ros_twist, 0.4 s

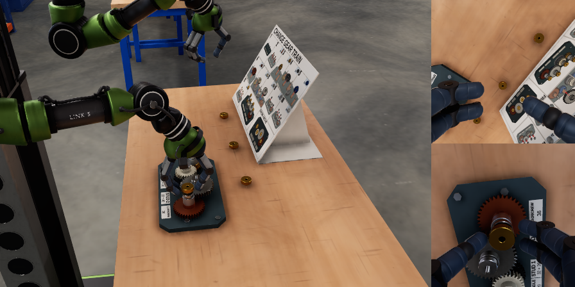R 330 -159 86, -1 0 -100, -100 -1 1, 35, tips 0 -26 145, 12 25 147, -12 25 147. L 418 202 252, 0 0 -100, 85 52 0, 38, tips 0 28 130, 12 -27 130, -12 -27 131. Base. Camera 327 -951 698, 8 84 -53, 99 -10 -2

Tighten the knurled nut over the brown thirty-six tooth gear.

right_twist: {linear: {x: 0.000, y: 0.000, z: 0.001}, angular: {x: 0.00, y: 0.00, z: 0.00}}
right_gripper: {position: 0.034}
right_thumb: {thumb_x: 0.000, thumb_y: 0.000, thumb_z: 0.000}
right_index: {index_x: 0.000, index_y: 0.000, index_z: 0.000}
right_middle: {middle_x: 0.000, middle_y: 0.000, middle_z: 0.000}
left_twist: {linear: {x: 0.000, y: 0.000, z: 0.000}, angular: {x: 0.00, y: 0.00, z: 0.00}}
left_gripper: {position: 0.037}
left_thumb: {thumb_x: 0.000, thumb_y: 0.000, thumb_z: 0.000}
left_index: {index_x: 0.000, index_y: 0.000, index_z: 0.000}
left_middle: {middle_x: 0.000, middle_y: 0.000, middle_z: 0.000}
cmd_vel: {linear: {x: 0.000, y: 0.000}, angular: {z: 0.000}}
